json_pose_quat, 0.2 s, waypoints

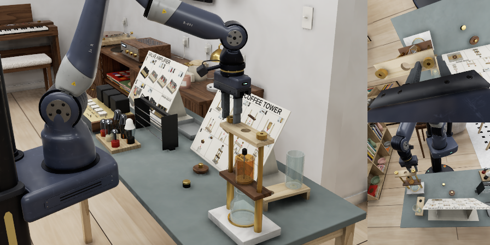R 399 -309 321, -1 0 -100, 22 98 0, 42. Base. Camera -497 -1098 762, 63 69 -36, 73 -68 -2
{"arm": {"position": [0.399, -0.309, 0.321], "rotation": [0.004, -0.111, -0.994, 0.001], "gripper": 0.042}, "base": [0.000, 0.000, 0.000]}

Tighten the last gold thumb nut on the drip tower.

{"arm": {"position": [0.399, -0.309, 0.322], "rotation": [0.005, -0.109, -0.994, 0.001]}, "base": [0.000, -0.001, 0.000]}
